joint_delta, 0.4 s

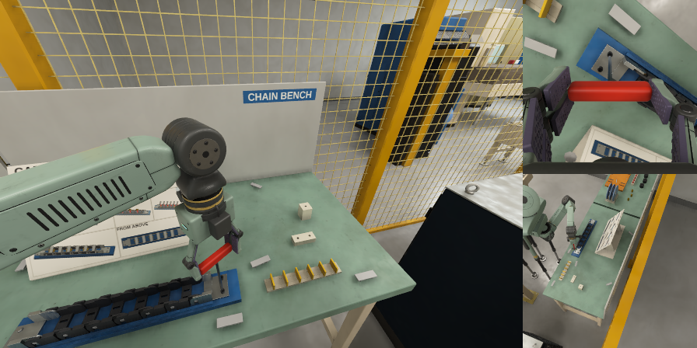R joints -71 114 56 131 50 97 -97, 505 -27 151, 0 0 -100, -47 88 0, 79. Torso joints 610. Base. Head -20 31. Camera 240 -31 502, 80 -29 -52, -34 -94 0

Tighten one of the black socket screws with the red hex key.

R490508501503494490076491 T499
